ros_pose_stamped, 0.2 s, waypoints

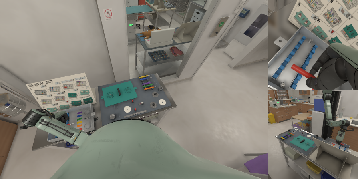R 357 489 951, -35 -8 -93, 93 12 -36, 1, tips 20 43 148, 21 70 150, 9 54 76, -13 51 67. Base. Camera 102 -8 1699, 57 -6 -82, -11 -99 0
pose: {position: {x: 0.3571, y: 0.4885, z: 0.9506}, orientation: {x: -0.647, y: -0.740, z: 0.147, w: 0.107}}
gripper: {position: 0.0006}
thumb: {thumb_x: 0.0198, thumb_y: 0.0426, thumb_z: 0.1485}
index: {index_x: 0.0214, index_y: 0.0702, index_z: 0.1498}
middle: {middle_x: 0.0085, middle_y: 0.0544, middle_z: 0.0760}
ring: {ring_x: -0.0134, ring_y: 0.0513, ring_z: 0.0675}
base: {forward: 0.0000, left: 0.0000, turn_left: 0.000}

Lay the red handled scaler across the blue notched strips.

pose: {position: {x: 0.3242, y: 0.5184, z: 0.9126}, orientation: {x: -0.647, y: -0.741, z: 0.145, w: 0.111}}
gripper: {position: 0.0005}
thumb: {thumb_x: 0.0198, thumb_y: 0.0505, thumb_z: 0.1464}
index: {index_x: 0.0226, index_y: 0.0621, index_z: 0.1474}
middle: {middle_x: 0.0085, middle_y: 0.0536, middle_z: 0.0765}
ring: {ring_x: -0.0134, ring_y: 0.0505, ring_z: 0.0680}
